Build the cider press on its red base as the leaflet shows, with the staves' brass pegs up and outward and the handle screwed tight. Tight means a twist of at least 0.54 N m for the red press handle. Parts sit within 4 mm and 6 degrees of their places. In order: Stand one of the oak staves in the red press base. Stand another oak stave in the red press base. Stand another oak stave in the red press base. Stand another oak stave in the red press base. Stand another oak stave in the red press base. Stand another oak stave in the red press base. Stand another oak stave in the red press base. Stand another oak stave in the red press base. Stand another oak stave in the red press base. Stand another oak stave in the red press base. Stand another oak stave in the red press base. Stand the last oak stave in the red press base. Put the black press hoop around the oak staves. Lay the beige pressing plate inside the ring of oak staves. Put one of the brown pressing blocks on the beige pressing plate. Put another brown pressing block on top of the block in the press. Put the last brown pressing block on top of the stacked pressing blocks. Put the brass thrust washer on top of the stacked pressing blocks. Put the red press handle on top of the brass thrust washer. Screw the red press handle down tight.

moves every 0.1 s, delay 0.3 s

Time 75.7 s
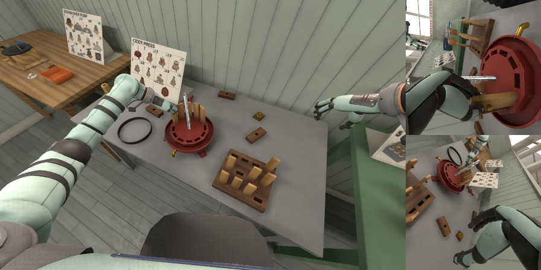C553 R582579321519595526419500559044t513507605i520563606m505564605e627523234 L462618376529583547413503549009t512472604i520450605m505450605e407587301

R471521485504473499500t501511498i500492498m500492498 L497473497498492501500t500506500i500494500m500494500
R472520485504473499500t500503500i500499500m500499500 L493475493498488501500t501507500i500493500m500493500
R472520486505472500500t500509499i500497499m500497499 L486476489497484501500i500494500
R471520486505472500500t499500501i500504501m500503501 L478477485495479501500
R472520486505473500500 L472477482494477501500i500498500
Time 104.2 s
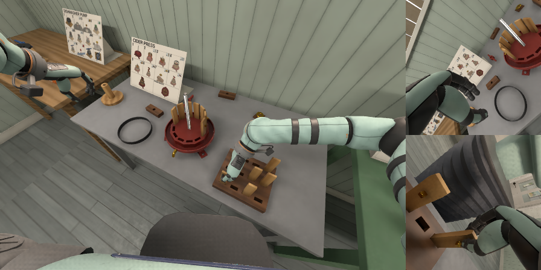C553 R517628304473595515452500412007t513529604i520548606m506548605e601560294 L409569343481598509456499410027t513480604i520441605m505441605e366528256

R501479499500501500500
R500481500499507500500
R498485500498513500500
R497487502498516501500
R495487504498518501500e505490497
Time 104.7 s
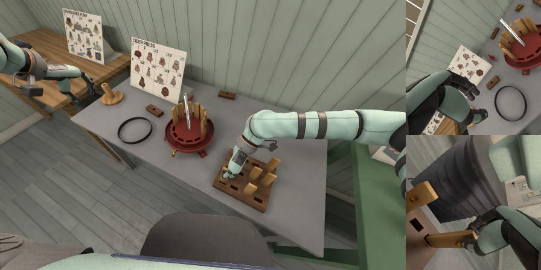C553 R518620304474595516448500414007t513529604i520548606m505548605e603555294 L409569343481598508456499410027t513480604i520441605m505441605e367528256

R494489506498518501500e502490499
R493492507498518502500e501493499
R490494509498521502500
R488494511498524502500
R487493513498527503500
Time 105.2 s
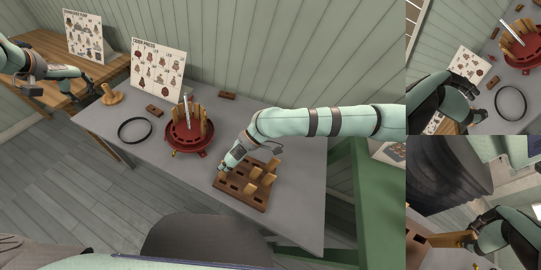C553 R514615308479596520421495439007t513529604i519548606m505548605e605550293 L409569343481598509456499410027t513480604i520441605m505441605e366528256

R486493514498528503500
R486493513498528503500
R486492512498528503500
R485492512499528504500
R485493514500529504500
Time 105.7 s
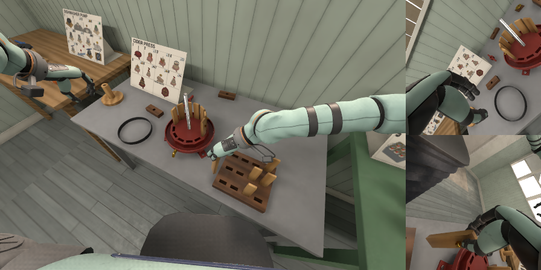C553 R506612316486596524401490486007t513529604i519548606m505548605e601542296 L409569343481598508456499410027t513480604i520441605m505441605e366528256

R486492515501530504500
R486492515502530504500
R486493514502530504500
R485493514502530504500
R485493514502529503500
